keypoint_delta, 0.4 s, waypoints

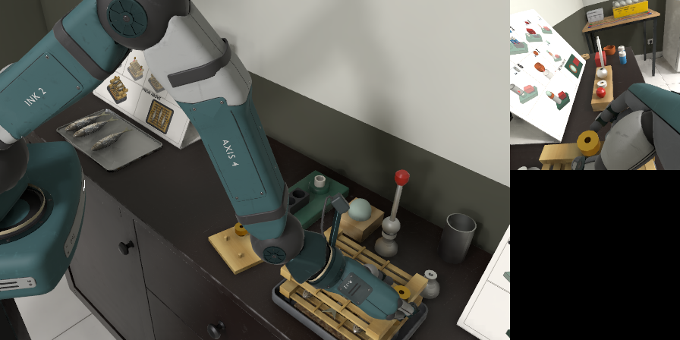R 231 634 527, 62 62 49, 53 13 -84, 23, tips 15 20 124, 15 74 125, 6 44 72. Base. Camera 1597, 0 60 80, 100 -1 0

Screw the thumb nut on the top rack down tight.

R543471507409557484429558488t500500500i500500500m499500502 B500500500
